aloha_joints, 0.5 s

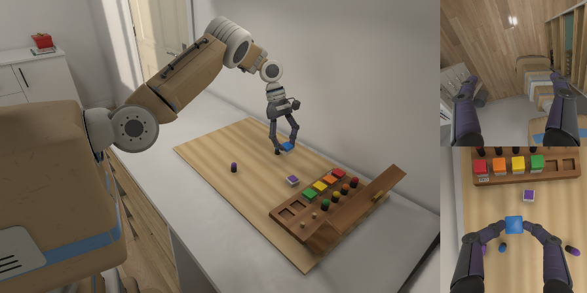R joints -27 124 -33 66 -70 40 -31, 95 -736 97, -45 -8 -89, -13 99 -2, 26, tips 0 -21 145, 0 21 146. L joints 143 10 -146 69 -74 62 -139, 454 279 250, 0 0 -100, 0 -100 0, 126, tips 0 75 146, 0 -74 147. Torso joints 465. Base. Camera -452 -269 577, 75 -32 -58, -40 -92 -1
[2.502, 0.166, -2.555, 1.197, -1.285, 1.081, -2.420, 1.00, 0.000, 0.075, 0.146, 0.000, -0.074, 0.147, -0.468, 2.162, -0.568, 1.155, -1.228, 0.705, -0.532, 0.20, 0.000, -0.021, 0.145, 0.000, 0.021, 0.146, 0.465, 0.000, 0.000, 0.000]

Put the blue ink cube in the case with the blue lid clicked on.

[2.502, 0.165, -2.558, 1.194, -1.285, 1.083, -2.422, 1.00, 0.000, 0.075, 0.146, 0.000, -0.074, 0.147, -0.196, 2.111, -0.998, 1.156, -1.208, 0.964, -0.114, 0.09, 0.000, -0.008, 0.141, 0.000, 0.003, 0.140, 0.464, 0.000, 0.000, 0.000]
